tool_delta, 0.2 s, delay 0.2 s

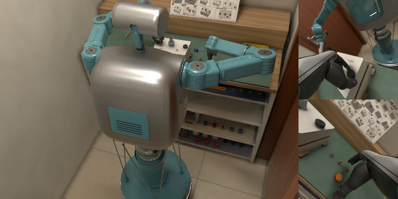R 242 1103 1248, 0 100 0, 32 0 95, 96, tips 15 -12 123, 21 102 125, 4 106 125. L -58 1054 1397, 0 100 0, -66 0 75, 22, tips 15 -21 124, 15 -73 125, 6 -43 73. Base. Camera 1984, -8 74 66, 99 10 0

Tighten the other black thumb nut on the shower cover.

Rt500500500i500503499m500500500 L500501501499500440501t500500500i500501500m500500501
